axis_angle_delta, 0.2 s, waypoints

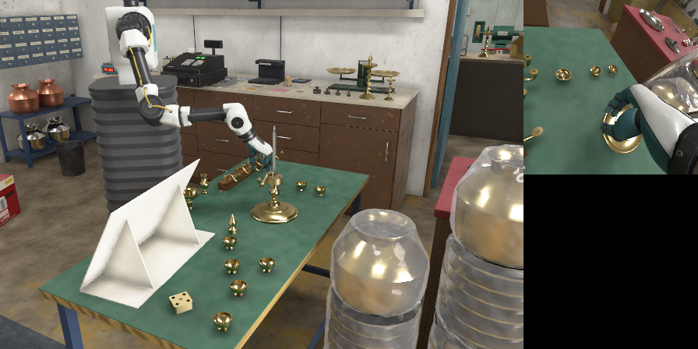R 464 -422 141, -12 14 -98, 99 -2 -12, 20, tips 16 29 125, 21 63 125, 4 63 125, -9 38 59, -21 38 54. Base. Camera 287 -1998 740, 11 92 -37, 99 -12 -1

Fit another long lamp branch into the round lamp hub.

position: 0.0 0.0 0.0; gripper: 2.0; thumb: 0.0 -0.1 0.0; index: 0.0 0.0 0.0; middle: -0.1 0.0 0.0; ring: 0.0 0.0 0.0; little: 0.0 0.0 0.1
base: -0.8 0.3 5.5
